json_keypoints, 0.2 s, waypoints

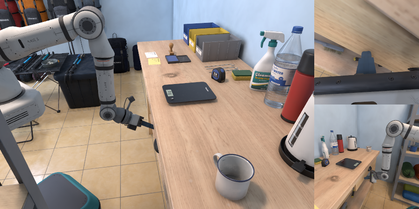R 471 -425 17, 61 -60 -51, -36 -79 50, 0. Camera -165 -954 665, 67 52 -54, 60 -80 -2
{"arm": {"points": [398.1, -352.6, 78.3, 474.8, -417.3, 11.7, 467.5, -433.1, 21.7]}}

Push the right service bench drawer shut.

{"arm": {"points": [408.5, -362.3, 67.4, 488.2, -429.9, 7.6, 480.4, -445.3, 18.0]}}
